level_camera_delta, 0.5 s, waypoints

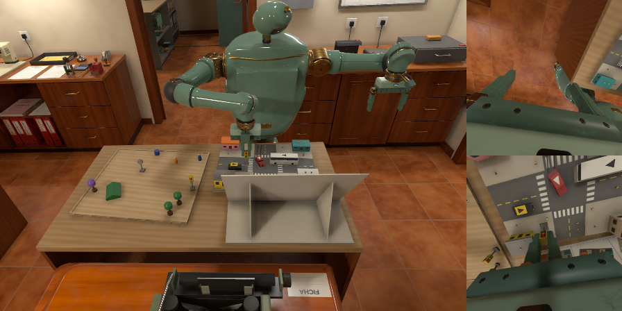R 21 675 901, 0 100 -1, 100 0 -7, 14. L 583 570 1029, 0 100 0, -100 0 2, 110. Base. Camera 812, -3 61 79, 100 4 0

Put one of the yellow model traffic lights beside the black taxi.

R510537501500502500486 L499500500 B500500500
